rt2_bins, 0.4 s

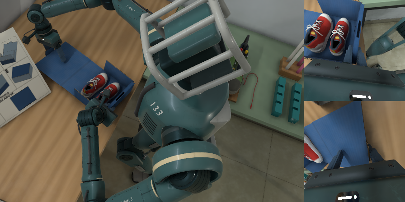R 466 -427 849, -25 22 -94, 71 -62 -33, 72. L 238 -151 854, -36 -62 -70, -74 64 -19, 13. Base. Camera 263 450 1838, -17 -53 -83, -99 10 13

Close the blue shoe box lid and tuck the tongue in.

0 125 131 145 127 126 128 76 129 128 128 131 131 127 255 128 128 128
